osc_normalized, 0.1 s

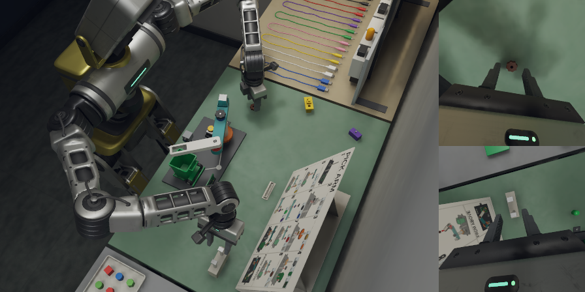R 494 -261 133, 0 -26 -97, -100 -1 0, 42. L 332 280 38, -1 0 -100, 77 -64 0, 47. Base. Camera 739 -546 1231, -31 43 -85, 88 48 -7

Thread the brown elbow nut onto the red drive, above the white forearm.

[0.000, 0.000, 0.000, 0.000, 0.000, 0.000, 0.24, 0.001, -0.001, -0.038, 0.000, 0.000, 0.000, 0.15, 0.000, 0.000, 0.000]
